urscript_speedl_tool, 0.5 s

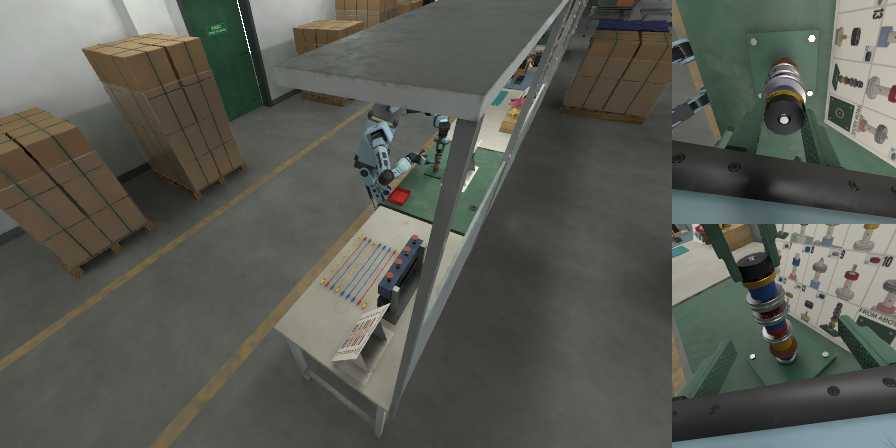R 691 1277 2044, 89 31 33, 35 0 -94, 110. L 771 1230 2095, 0 100 0, 62 0 -78, 38. Base. Camera 2272, -5 69 72, 100 7 0

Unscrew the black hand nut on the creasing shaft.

speedl(in_tool([0.000, 0.000, 0.000, 0.00, 0.00, 0.00]), a=5) # right
rq_move(0) # right
speedl(in_tool([0.000, 0.001, 0.000, 0.00, 0.00, -0.79]), a=5) # left
rq_move(178) # left
set_base([0.000, 0.000, 0.000])
